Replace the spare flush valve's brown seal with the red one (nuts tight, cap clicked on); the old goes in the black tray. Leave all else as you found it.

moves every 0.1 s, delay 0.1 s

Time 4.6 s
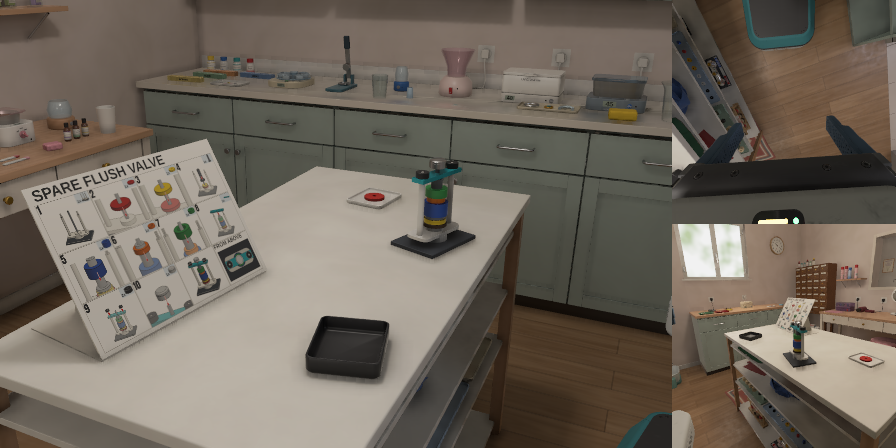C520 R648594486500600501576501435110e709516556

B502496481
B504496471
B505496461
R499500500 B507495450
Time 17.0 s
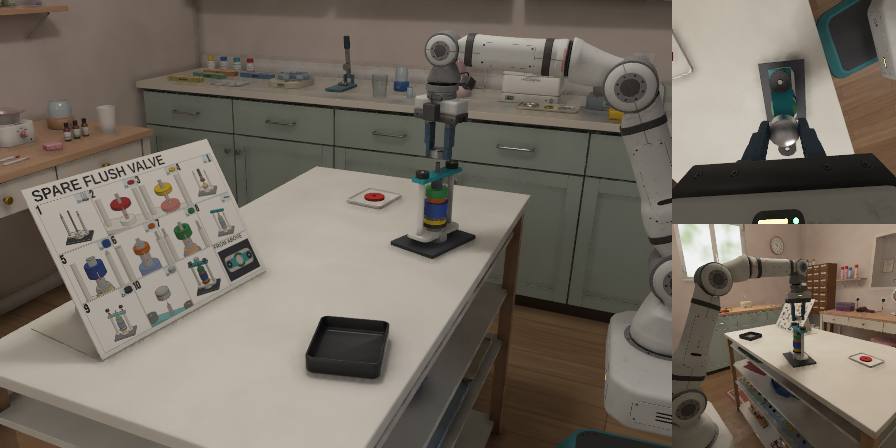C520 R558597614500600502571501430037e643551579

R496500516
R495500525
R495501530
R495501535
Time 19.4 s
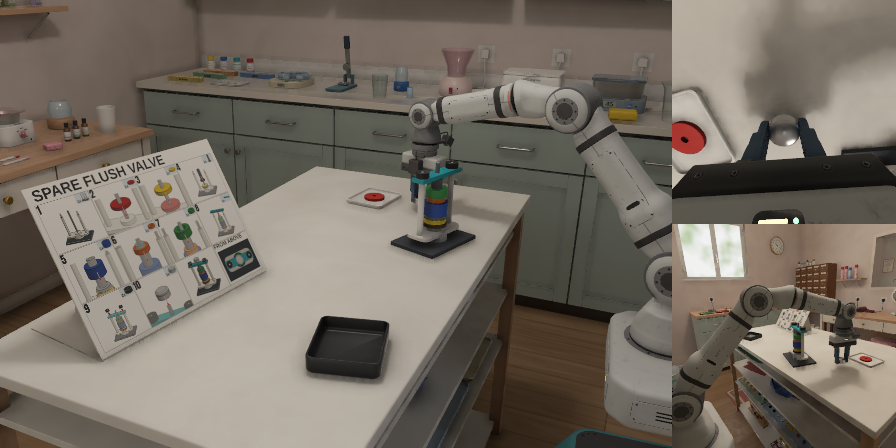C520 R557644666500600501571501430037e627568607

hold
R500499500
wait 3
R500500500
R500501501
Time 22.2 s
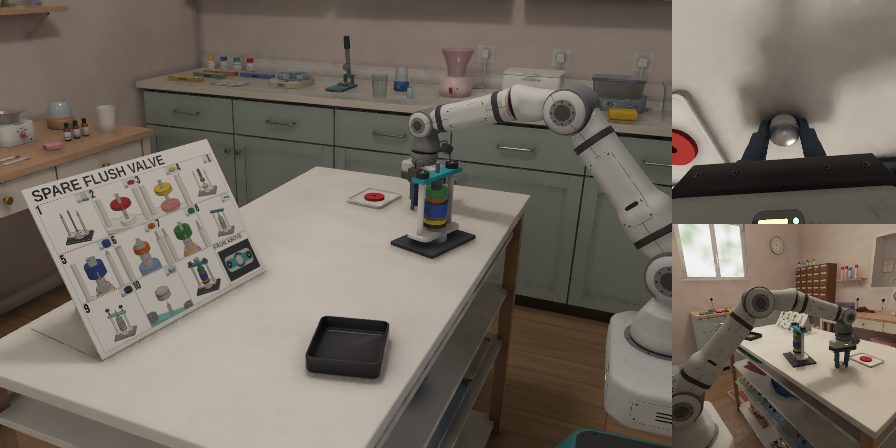C520 R557649667500600502571501430037e626569608

hold
hold
hold
hold
R500491500
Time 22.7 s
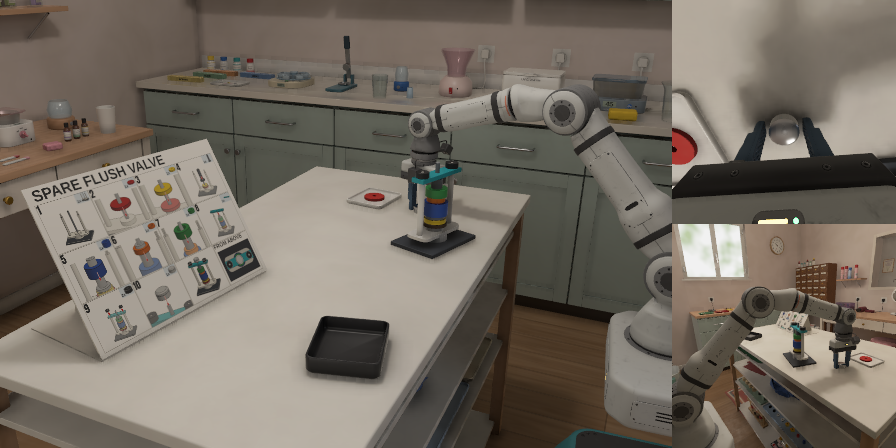C520 R557649667500600502572501430048e626569608

R500482499
R501471498
R501466497
R501461496
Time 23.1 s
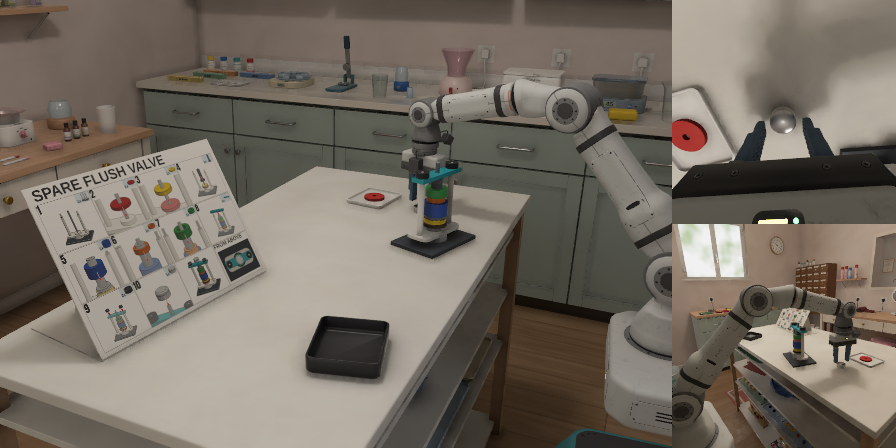C520 R557640666500600502572501430048e627568607

R501458494
R501455493
R500455492500500500503
R501457490
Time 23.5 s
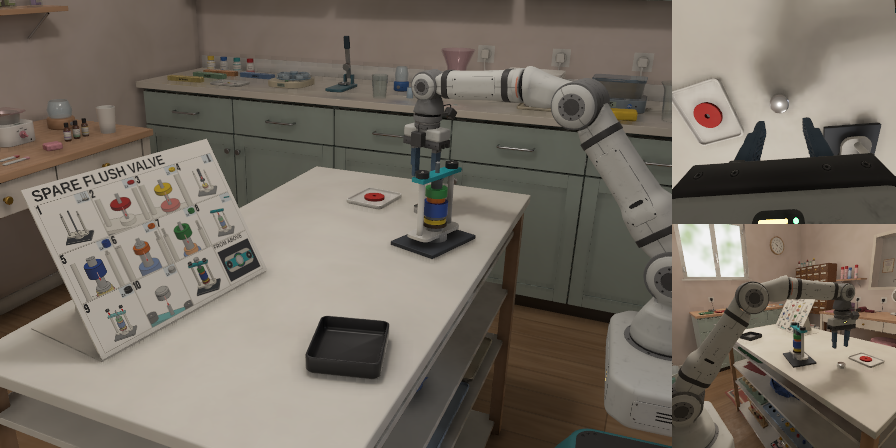C520 R557622664499600502572502430048e629565604

R502458485
R503462478500500500495
R503467473
R505473468
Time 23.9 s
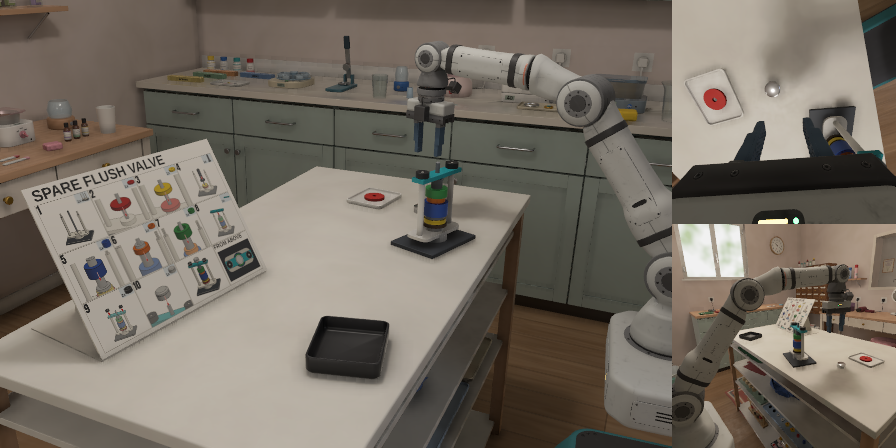C520 R558606656499600502572502430046e630563601

R506479464
R508484461
R509488461
R510493463
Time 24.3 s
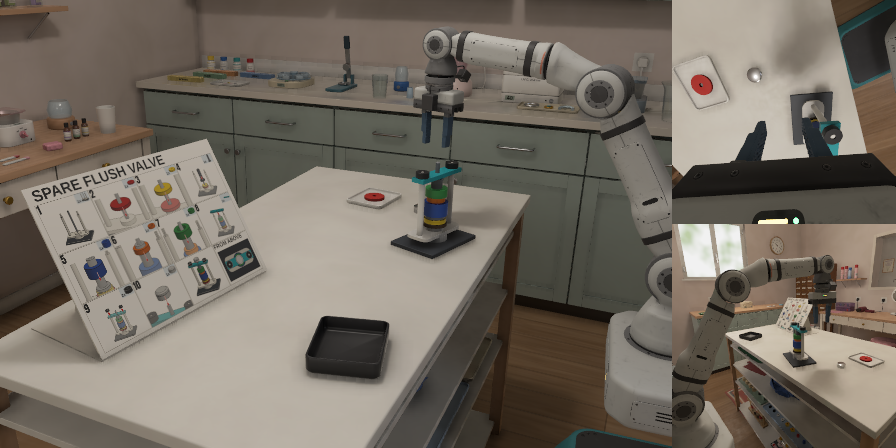C520 R561597641499600502572502430046e636556592

R510498467499500500503
R510502472
R509505477499500499496
R507506482
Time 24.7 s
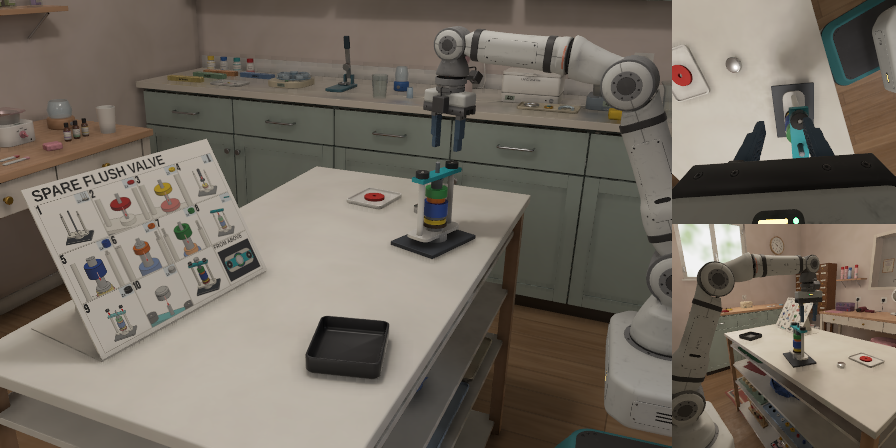C520 R565597628499600502572501430049e644551583

R506507487500500500500
R504504493500500500505
R501501498500500500515
hold
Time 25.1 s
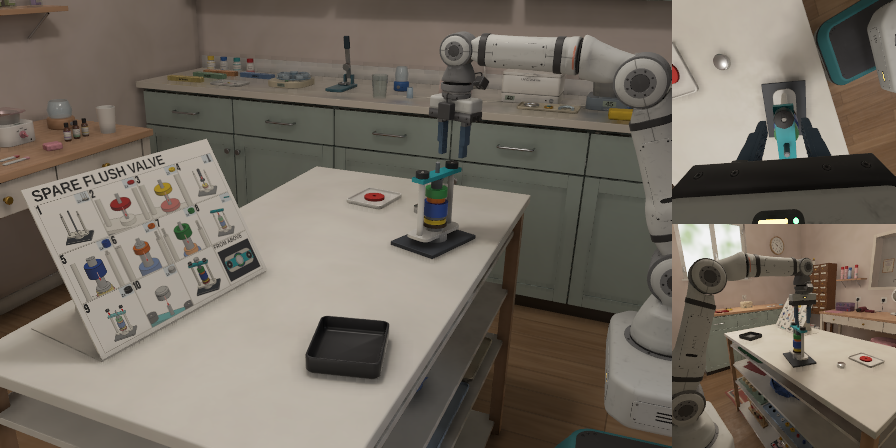C520 R567599623500600502572501430044e648549580

R500500500
R501500500500500500489
R500500500
hold
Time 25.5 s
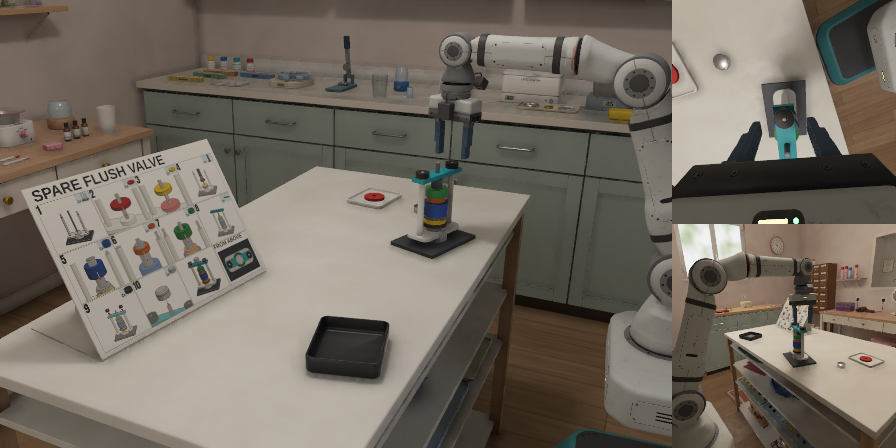C520 R567599623500600501572501430059e648549580

hold
hold
R501504500
R501508499
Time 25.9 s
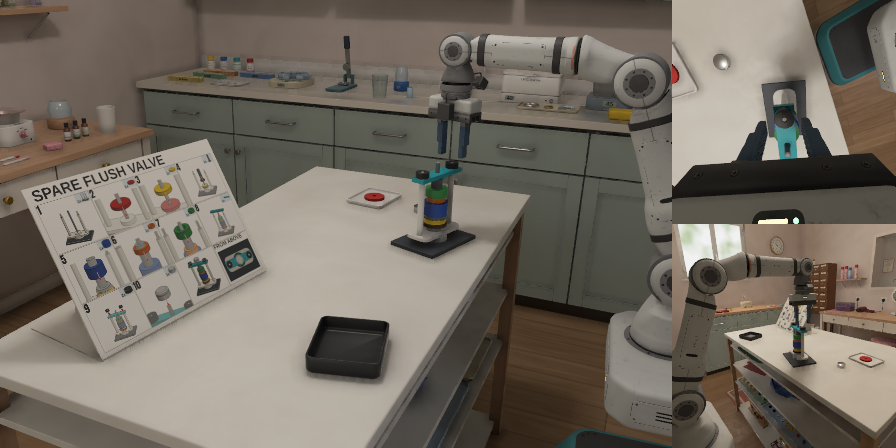C520 R567599623500600501572501430045e648549580

R501510500
R501510500
R501510500
R501509500
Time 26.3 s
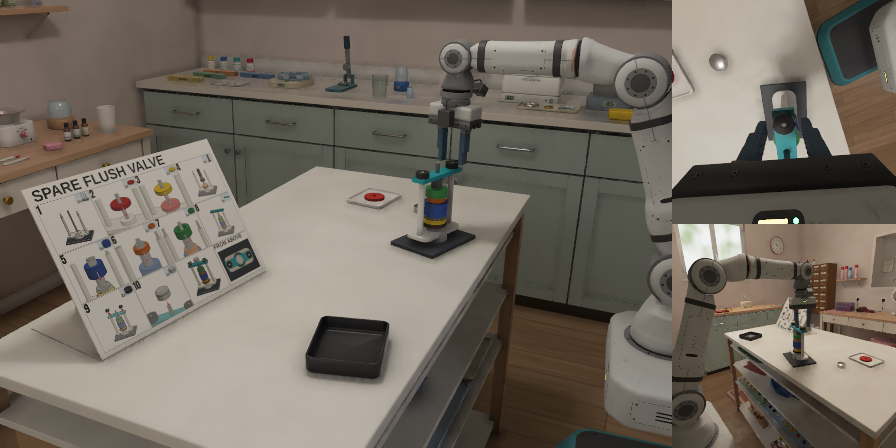C520 R567603623500600501572501430045e649549580

R500506500
R500502500
hold
hold
R500500500500500500492
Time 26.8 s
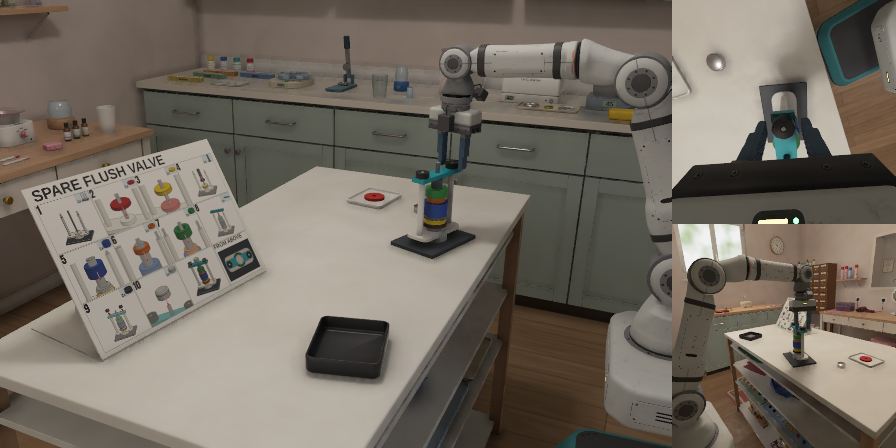C520 R567605623500600501572501430045e649549579

hold
hold
hold
R500500500500500500492
hold
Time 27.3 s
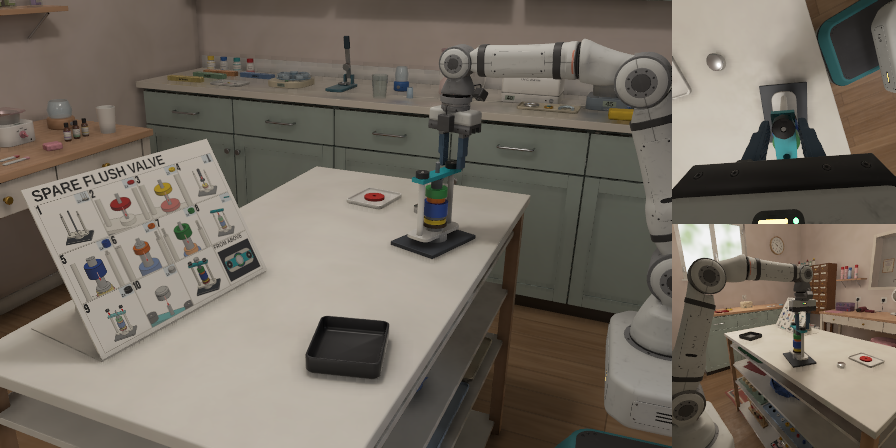C520 R567605623500600501572501430032e649549579

R501499500500500500492
hold
hold
hold
hold
R500499500
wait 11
R500499500500497500500
R500499500500491500500
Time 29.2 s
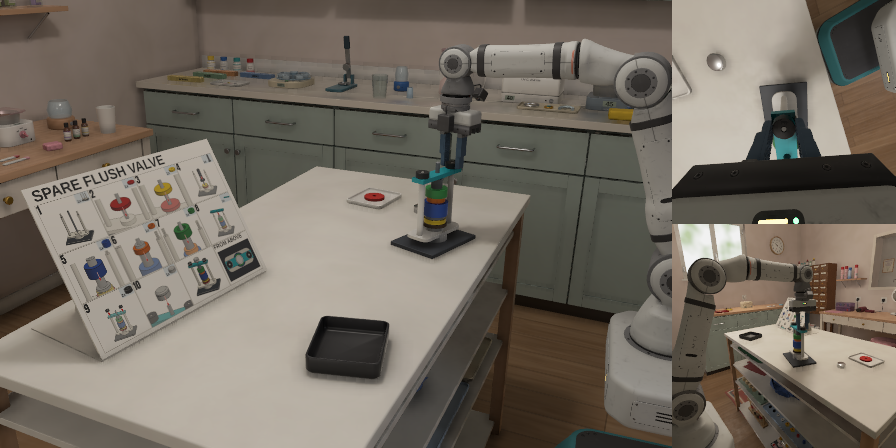C520 R567606623500600501572501430029e649549579

R500499500500485500500
R500499500500483500500
R500499500500484500500
R500499500500484500500
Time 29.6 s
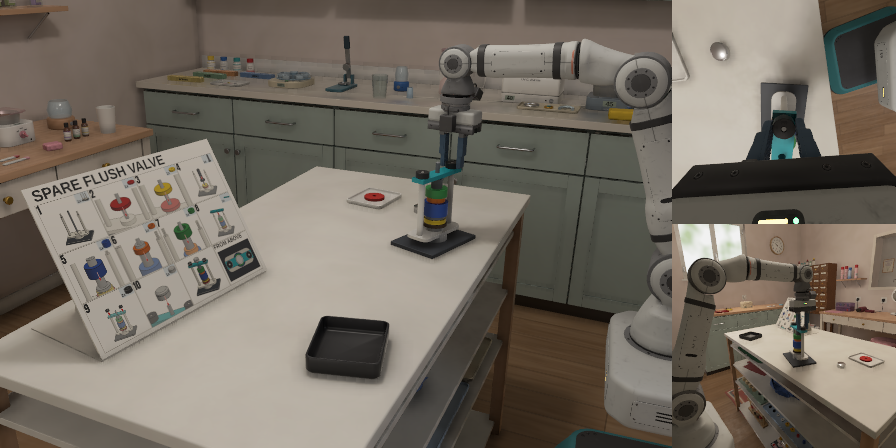C520 R567605623500600501583501444029e649549579

R500499500500484500500
R500499500500484500500
R500499500500484500500
R500499500500484500500
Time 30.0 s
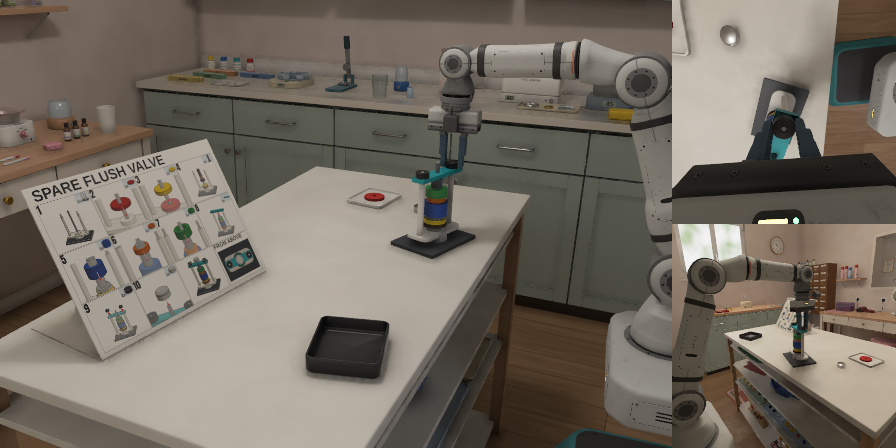C520 R567605623499600501593501464029e649549579

R500499500500484500500
R500499500500484500500
R500499500500484500500
R500499500500484500500
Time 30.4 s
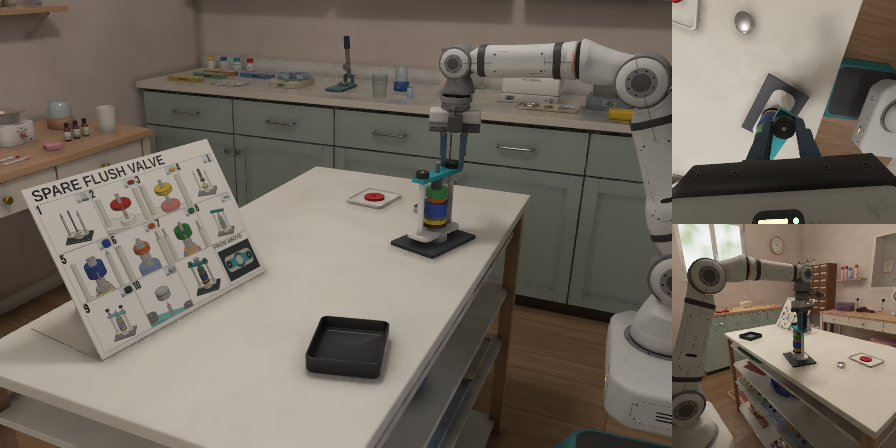C520 R567605623499600501599501487029e649549579

R500499500500484500500
R500499500500484500500
R500499500500484500500
R500499500500485500500
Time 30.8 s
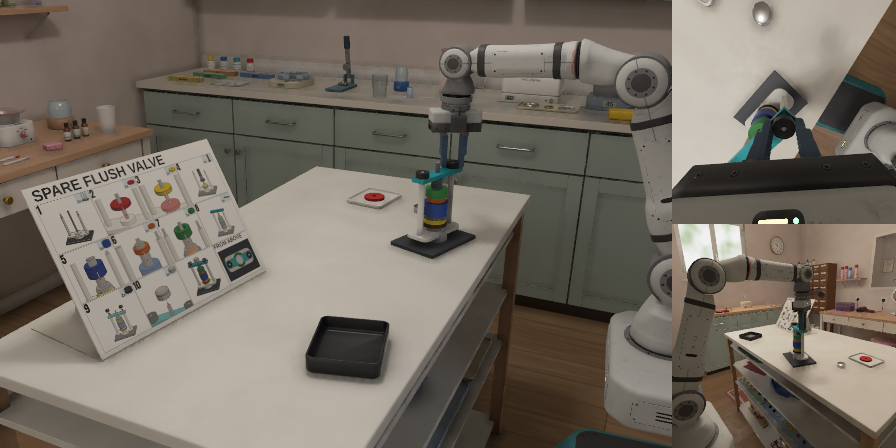C520 R567605623499600501599501510029e649549579

R500499500500488500500
hold
R500499500500498500500
hold
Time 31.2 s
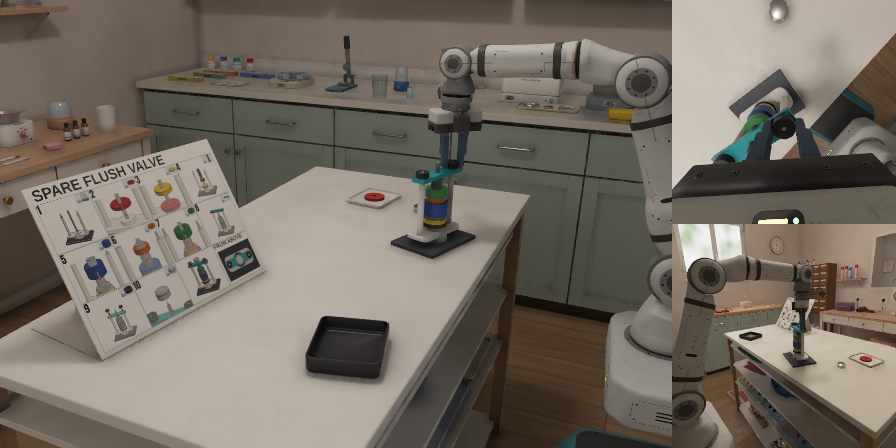C520 R567605623499600501596501527029e649549579

hold
R500500500500500500516
hold
hold
hold
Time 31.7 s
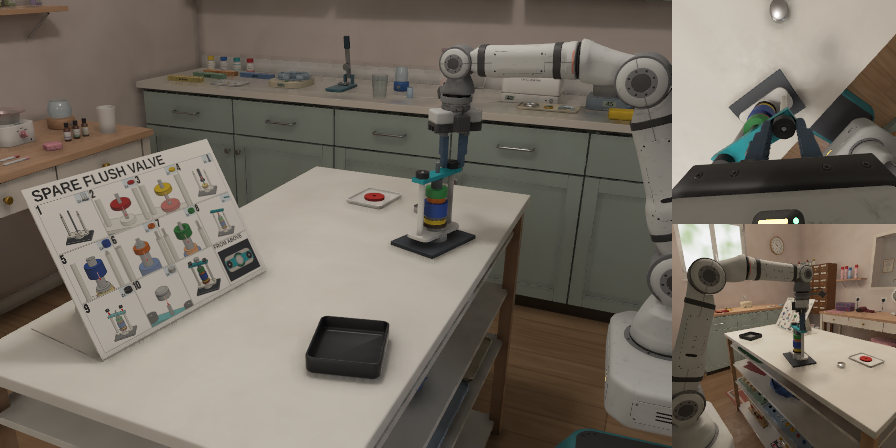C520 R567605623499600501596501527036e649549579

hold
hold
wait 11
R500500500500507500500
R500500500500519500500
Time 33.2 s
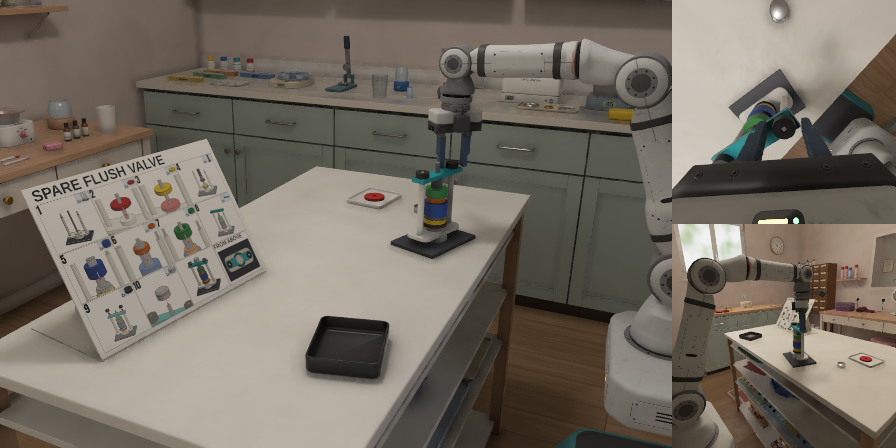C520 R567606623499600501596501526045e649549579

R500499500500529500500
R500499500500532500500
R500500500500532500500
R501500500500532500500
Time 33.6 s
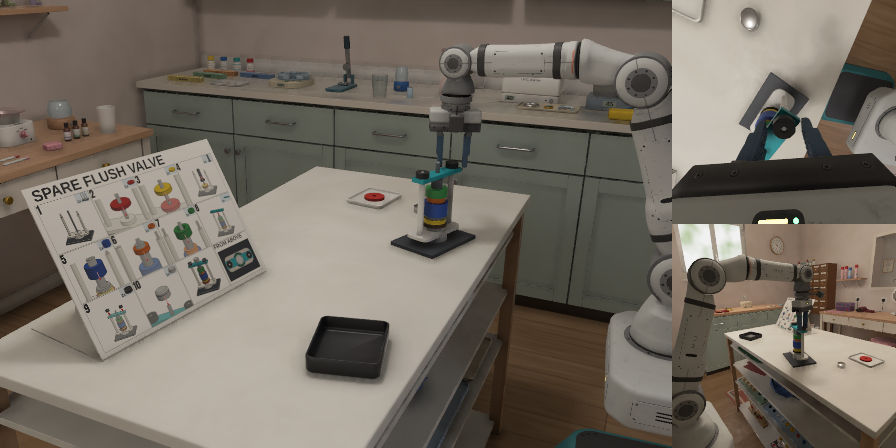C520 R567605623499600501599501486045e649549579

R501500500500532500500
R500500500500532500500
R499500500500532500500
R500500500500532500500
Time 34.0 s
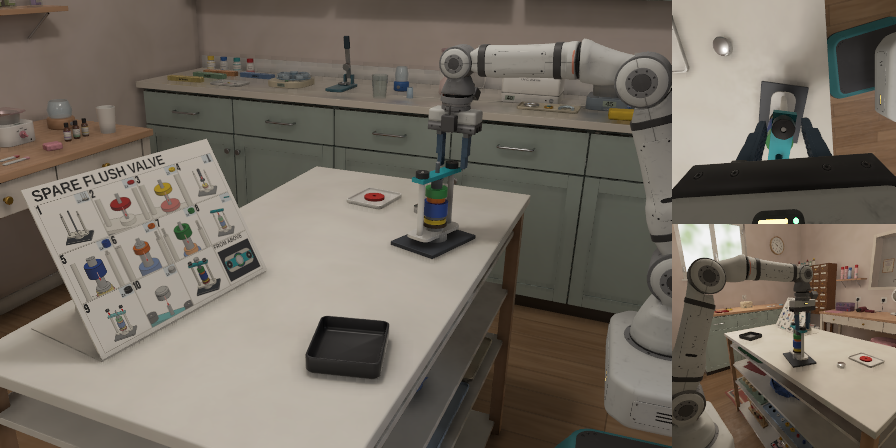C520 R567606623500600501582501443045e649549579

R500499501500531500500
R500499501500531500500
R500500500500532500500
R501500499500532500500
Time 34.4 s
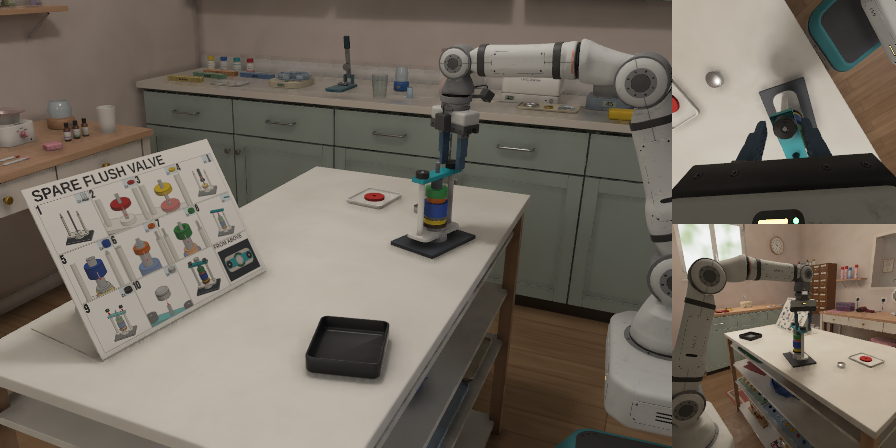C520 R567605624500600502548501412045e649549580

R501500500500532500500
R500500500500532500500
R500500500500532500500
R500500499500532500500
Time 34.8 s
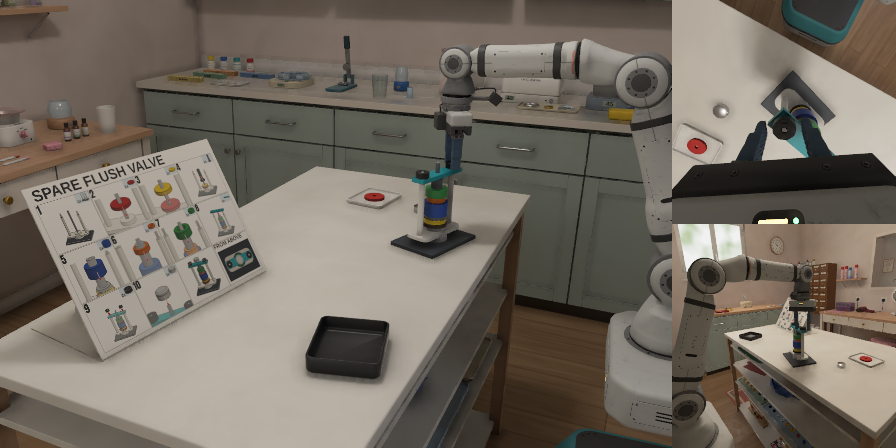C520 R567606624501600501503501400045e649549579

R500500500500532500500
R499499500500532500500
R499499500500532500500
R500500500500531500500
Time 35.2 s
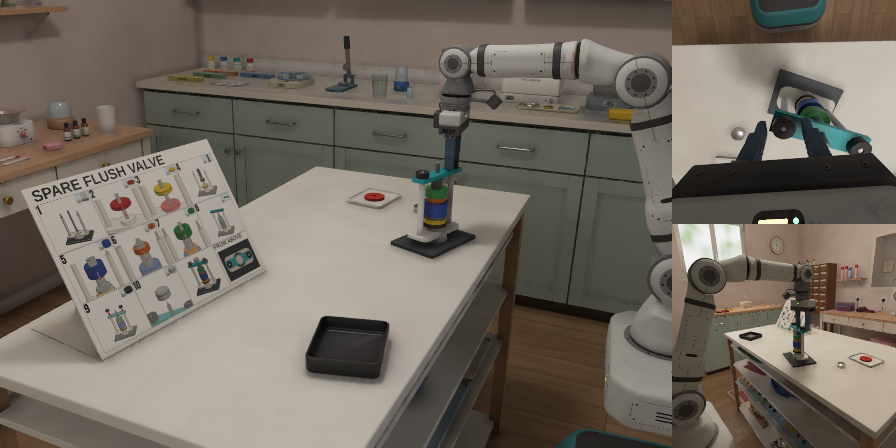C520 R567605624501600501458501409045e649549579

R501500500500531500500
R501500501500532501500
R500500500500532501500
R500500500500532500500
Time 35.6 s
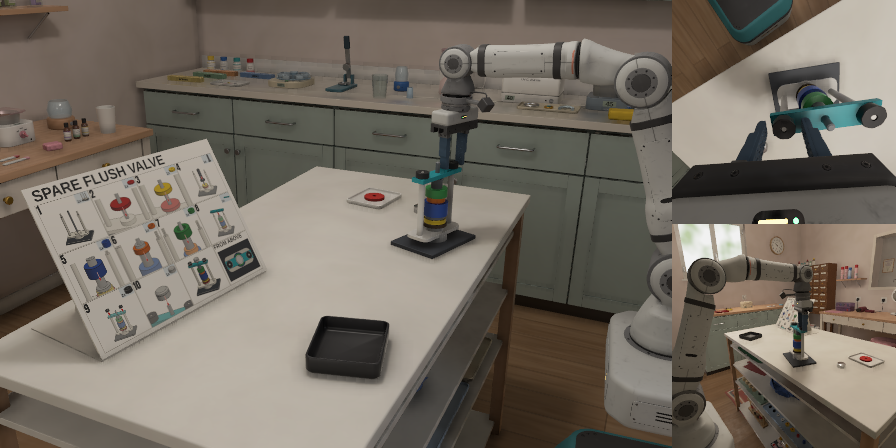C520 R567605624501600500422501438045e649549579

R500500500499532500500
R500500500500525500500
R500499500500513500500
hold
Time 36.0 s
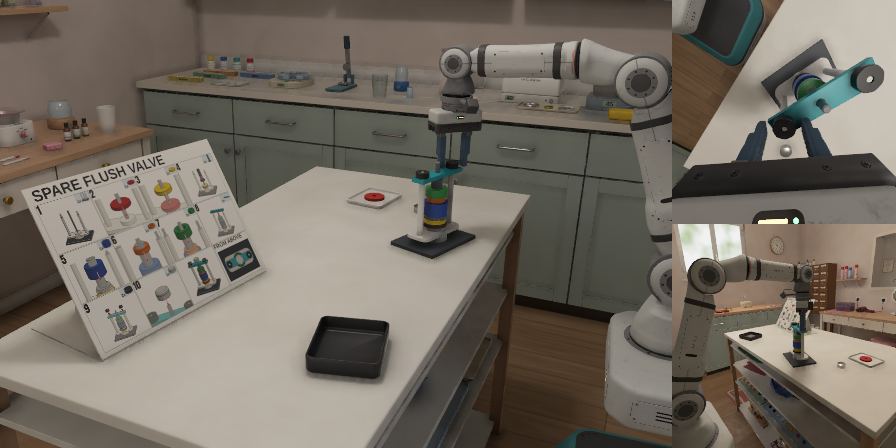C520 R567606624501600500404501472045e649549579

R500500500
hold
R500500499
hold
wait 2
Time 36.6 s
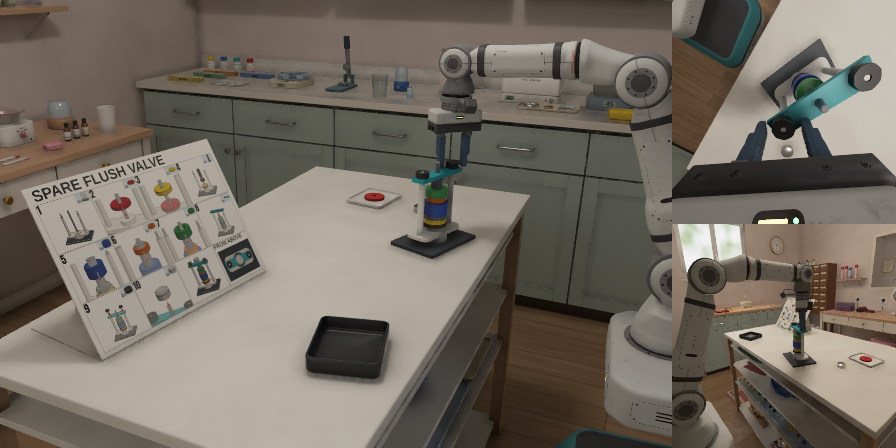C520 R567605624501600499404501473045e649549579

R500500500500500500492
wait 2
R500500500500500500492
hold
R500499500500500500492
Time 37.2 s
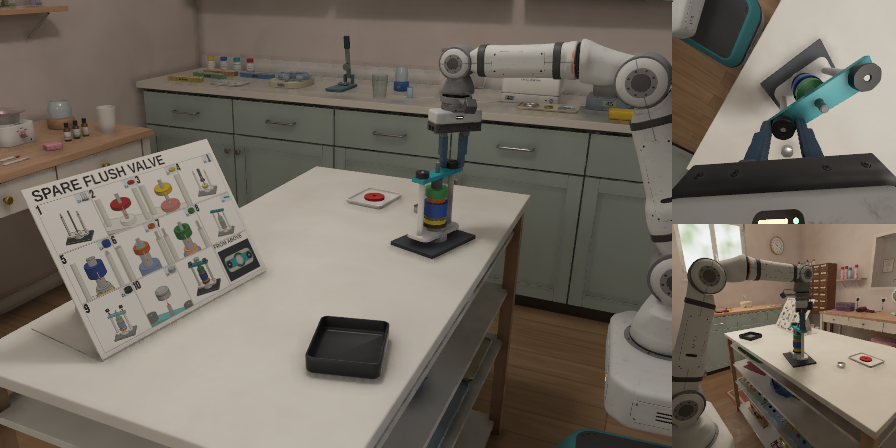C520 R567606624501600499404501473032e649549579

hold
hold
R500499500
R500499500500500500492
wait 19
R500499500500491500500
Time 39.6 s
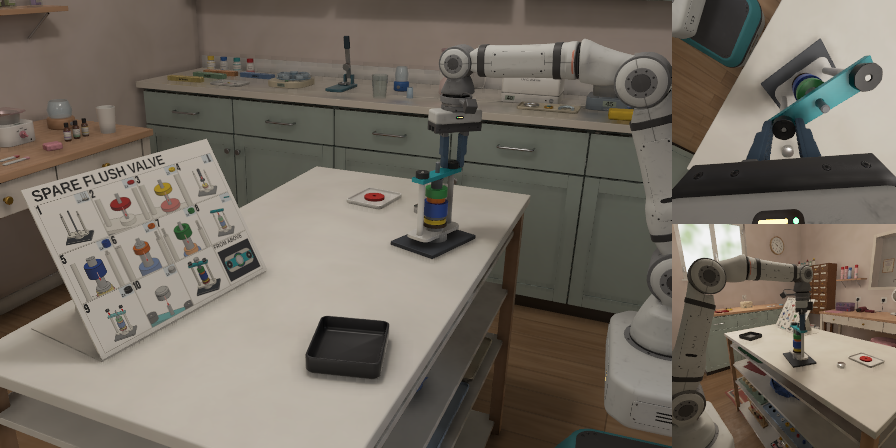C520 R567606624501600499404501473029e649549579

R500499500500477500500
R500499500500466500500
R500499500500462500500
R500499500500462500500
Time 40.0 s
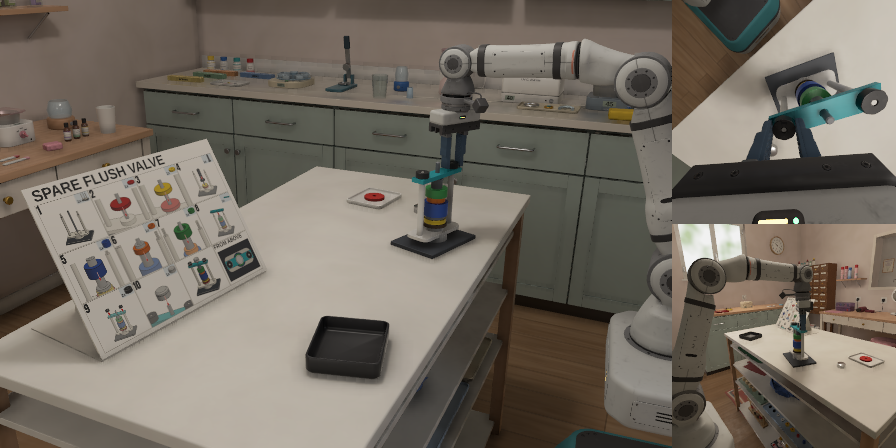C520 R567606624501600500419501442029e649549579

R500499500500462500500
R500499500500462500500
R500499500500462500500
R500499500500462500500
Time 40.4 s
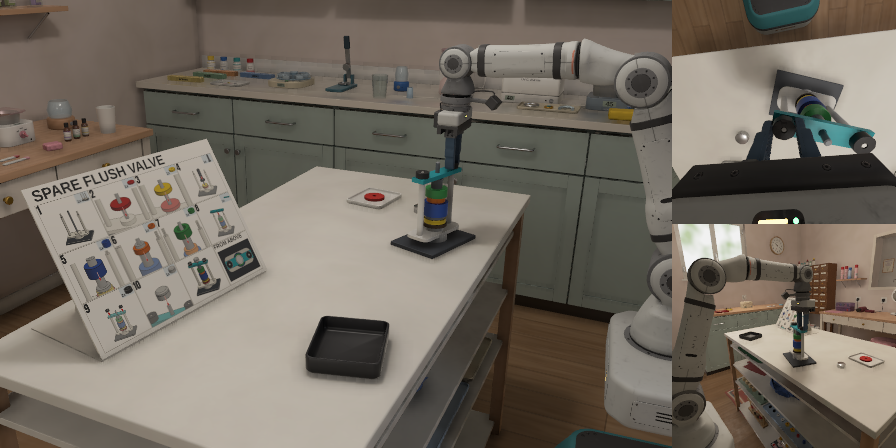C520 R567606624501600501462501408029e649549579

R500499500500462500500
R500499500500462500500
R500499500500462500500
R500499500500462500500
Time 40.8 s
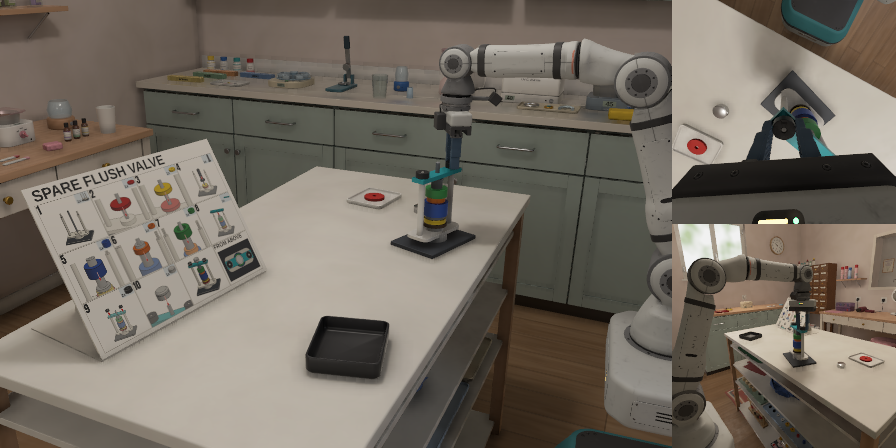C520 R567605624501600501516501401029e649549579

R500499500500462500500
R500499500500462500500
R500499500500462500500
R500499500500462500500
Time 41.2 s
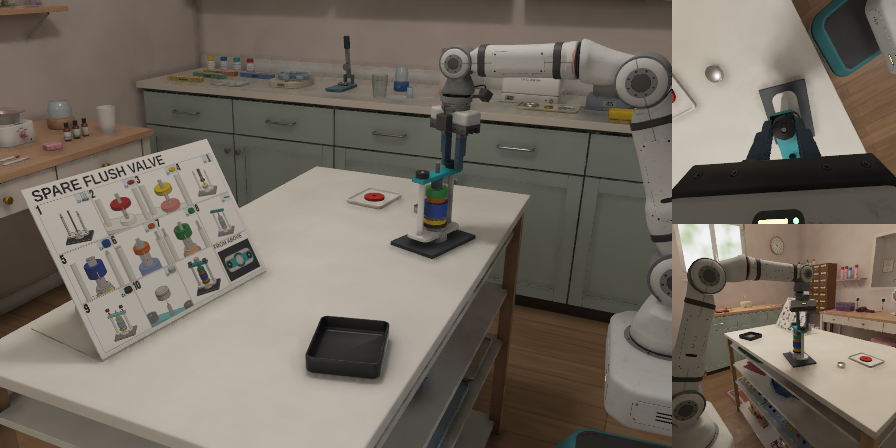C520 R567605624500600501565501424029e649549579

R500499500500462500500
R500499500500462500500
R500499500500462500500
R500499500500462500500
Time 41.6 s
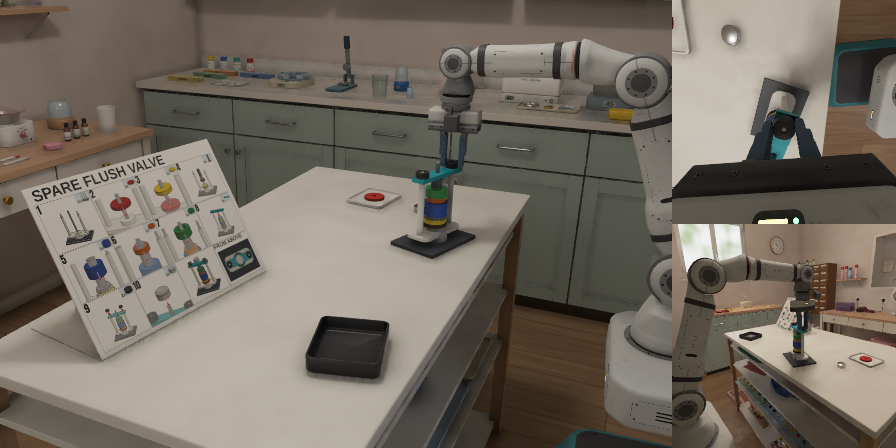C520 R567605624499600501595501470029e649549579

R500499500500462500500
R500499500500462500500
R500499500500462500500
R500499500500470500500
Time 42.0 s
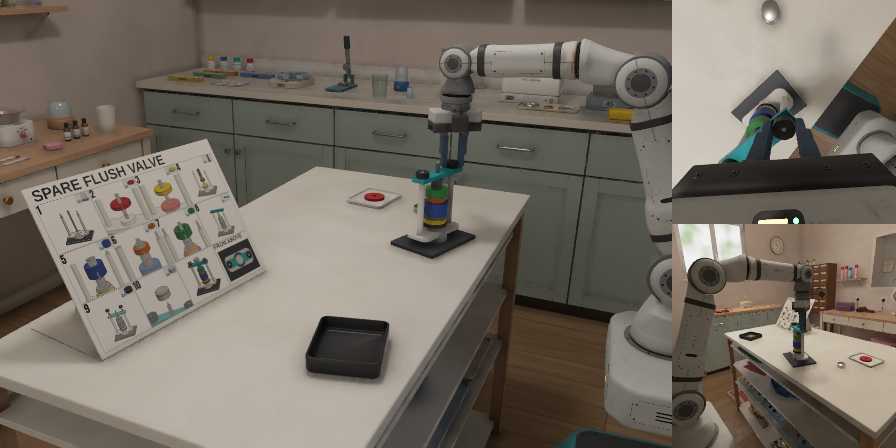C520 R567605624499600501597501524029e649549579

R500499500500485500500
R500499500500496500500
hold
hold
hold
hold
R500498500
hold
R500500500
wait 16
R500500500500500500516
hold
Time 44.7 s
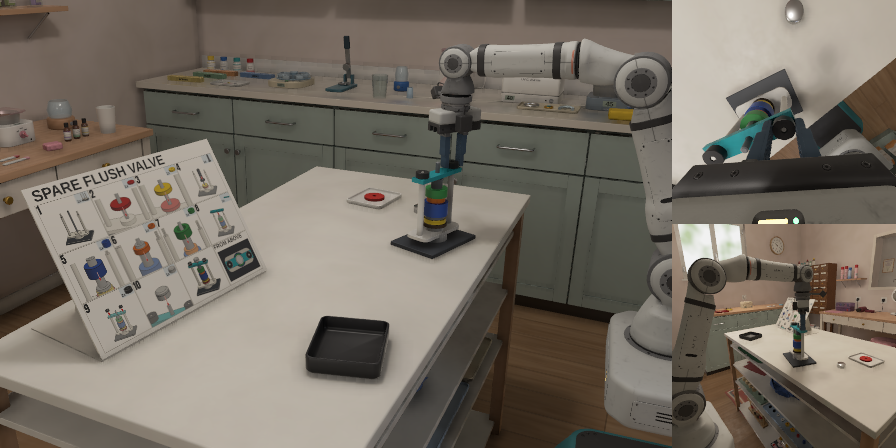C520 R567605624499600500590501543029e649549580

hold
hold
hold
hold
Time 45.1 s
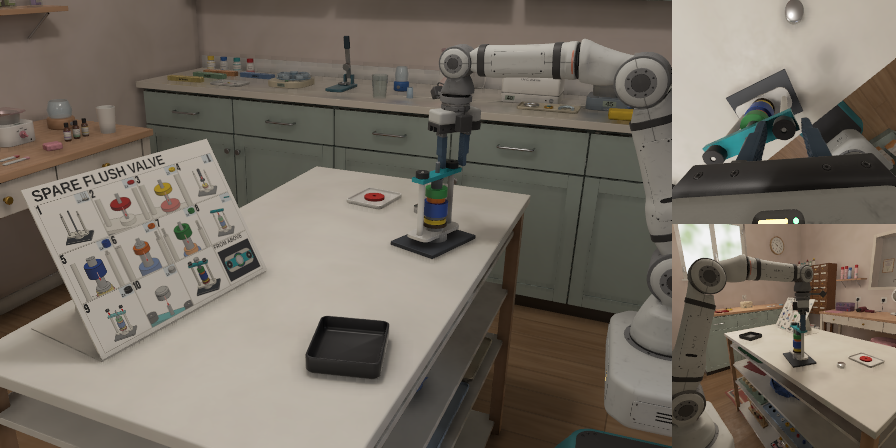C520 R567605624499600500590501543045e649549580

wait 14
R500499500
hold
hold
hold
R500500500500507500500
R500500500500519500500
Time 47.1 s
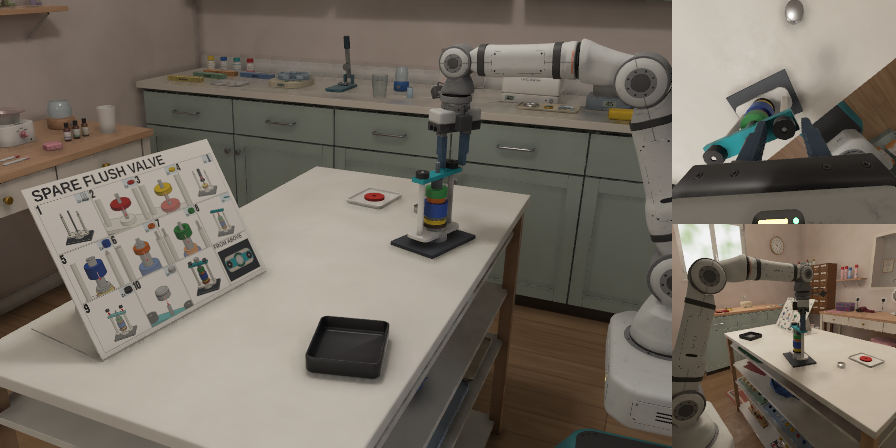C520 R567605624499600500590501543045e649549580

R500500500500529500500
R500500499500532500500
R500500499500532500500
R501499500500532500500
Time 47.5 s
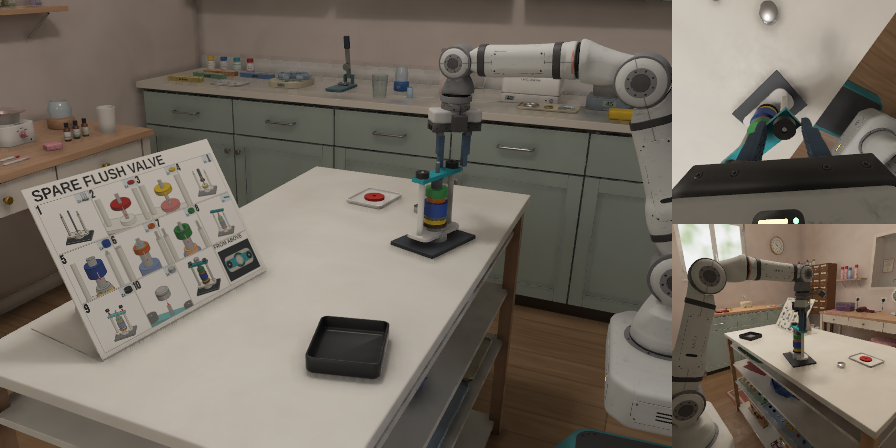C520 R567605623499600501600501509045e649549580

R501499500500532500500
R500500500500532500500
R500500499500531500500
R500500500500531500500
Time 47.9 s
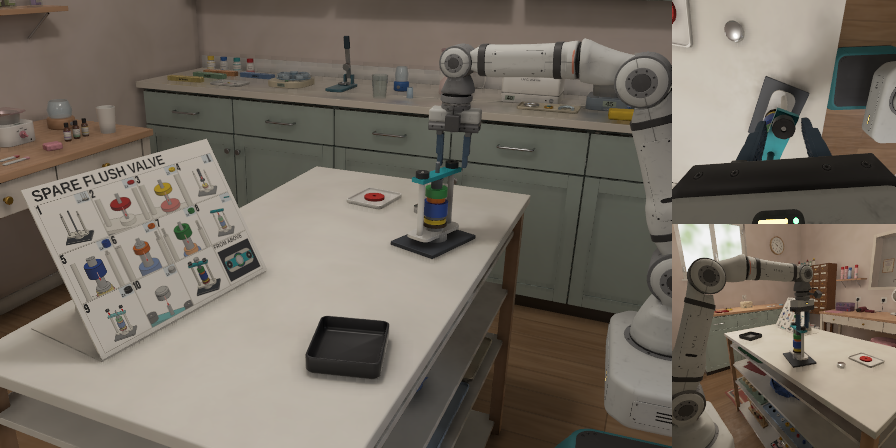C520 R567605623499600501593501463045e649549579

R500499500500532500500
R500500501500532500500
R500500500500532500500
R500500500500532500500
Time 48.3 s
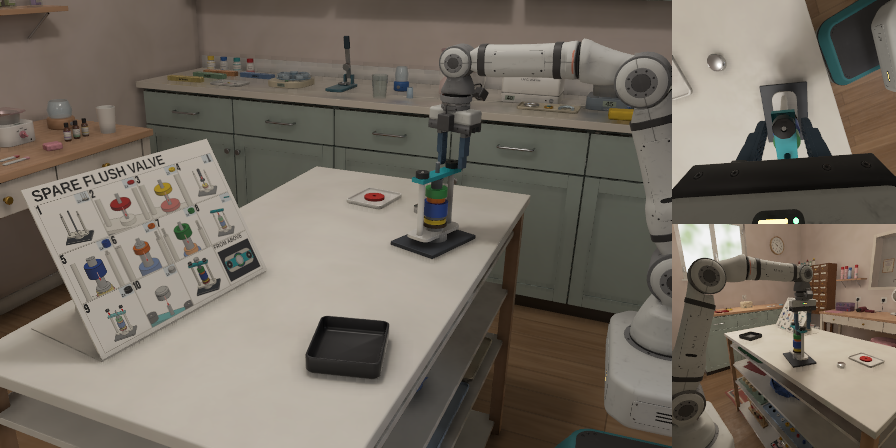C520 R567605623500600502567501426045e649549579

R500500500500532500500
R500500500500532500500
R500500500500532500500
R500499500500532500500
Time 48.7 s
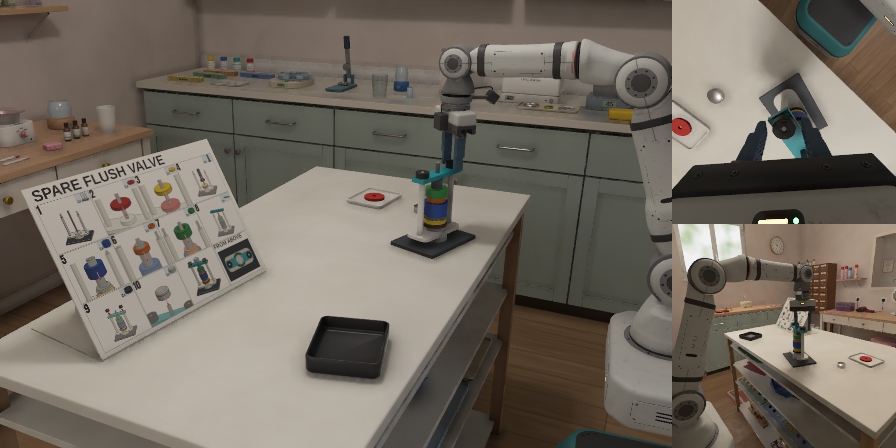C520 R567605624501600502526501404045e649549579

R500499500500532500500
R501500500500532500500
R501500500500531500500
R500500500500531500500
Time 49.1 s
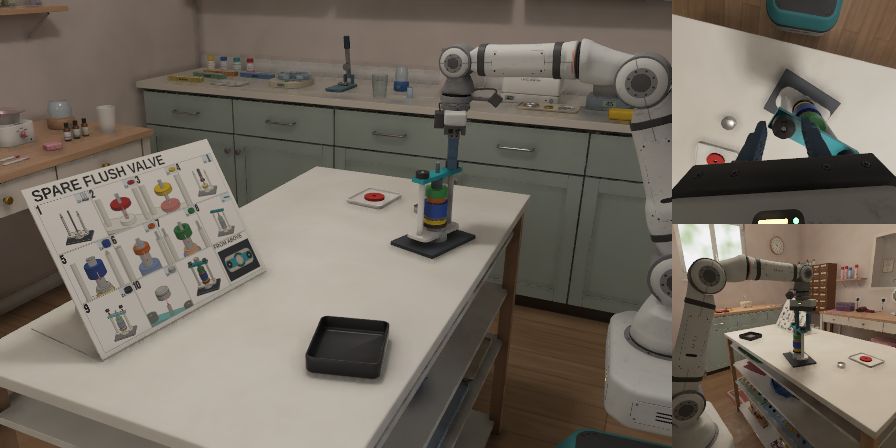C520 R567605624501600501480501402045e649549579

R500500500500532500500
R500500500500532500500
R500500500500532501500
R500499500500532501500
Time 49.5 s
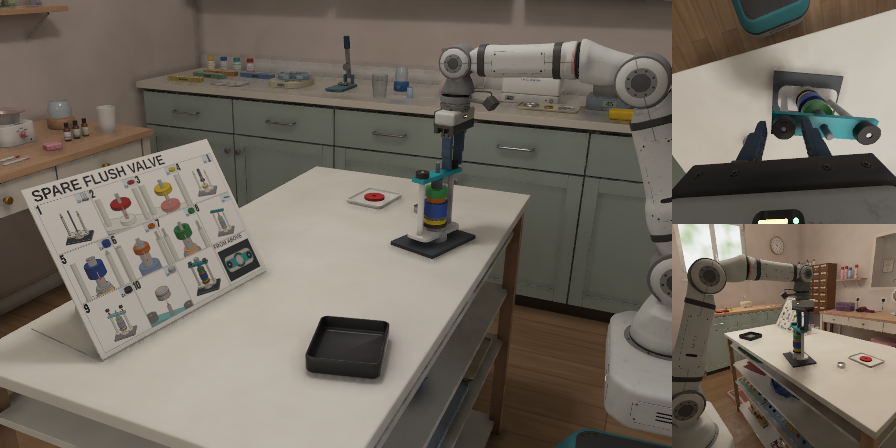C520 R567605624502600501438502421045e649549579

R500499500500532500500
R500500500500525500500
R500501500499512500500
hold
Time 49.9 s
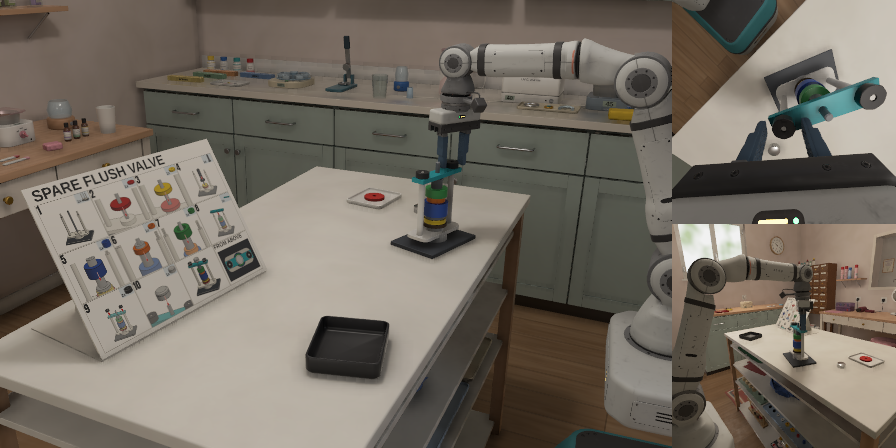C520 R567605624501600500411501454045e649549579

R500499500500500500500
hold
hold
hold
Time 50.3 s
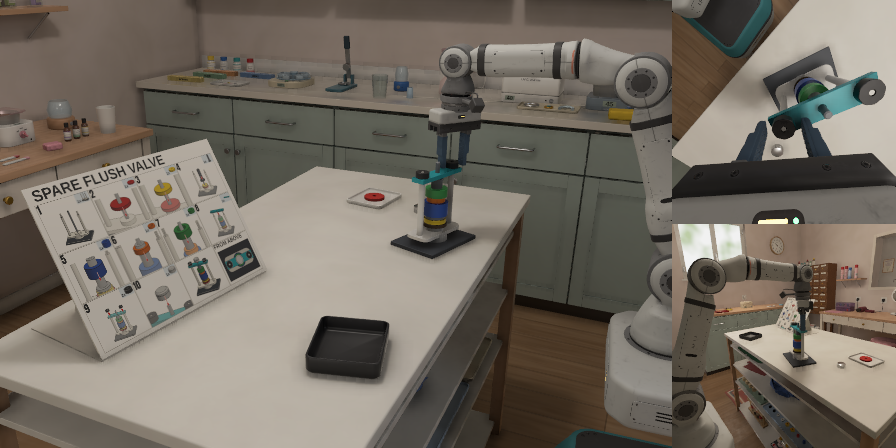C520 R567605624501600500410501457045e649549579

hold
R501500500500500500492
hold
R500500500
hold
R500500500500500500492
